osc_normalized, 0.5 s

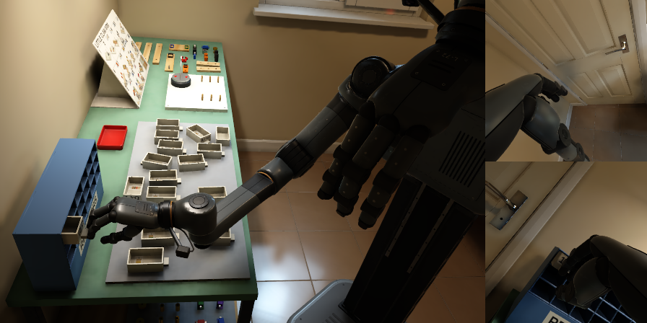R 742 -390 159, 59 -43 -68, 55 -41 73, 16, tips 16 31 123, 25 63 125, 6 63 124, -13 40 66. L 603 60 581, 0 0 -100, -100 0 0, 96, tips 17 13 122, 29 -106 123, 6 -107 125, -18 -107 121. Camera 923 182 812, -57 -55 -61, -75 65 11

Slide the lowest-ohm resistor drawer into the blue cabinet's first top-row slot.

[0.148, -0.103, 0.007, 0.000, 0.000, 0.000, 0.68, 0.000, 0.000, 0.000, 0.000, 0.000, 0.000, 0.000, 0.000, 0.000, 0.000, 0.000, 0.000, 0.000, 0.000, 0.000, 0.000, 0.000, 0.000, -1.00, 0.000, 0.000, 0.000, 0.000, 0.000, 0.000, 0.000, 0.000, 0.000, 0.000, 0.000, 0.000]
